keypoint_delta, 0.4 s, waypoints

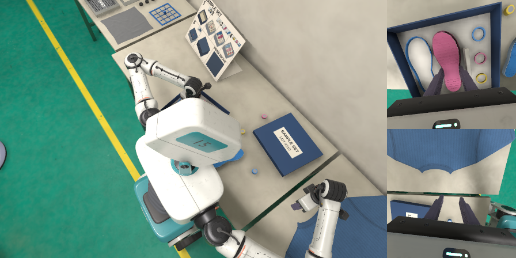R 452 1026 159, 1 100 0, -88 1 -48, 50. L 10 1114 618, 0 100 0, 69 1 -72, 47. Base. Camera 1214, 1 90 43, 100 -1 0

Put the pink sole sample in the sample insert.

R500500499 L500500500511501489490501511 B500500500
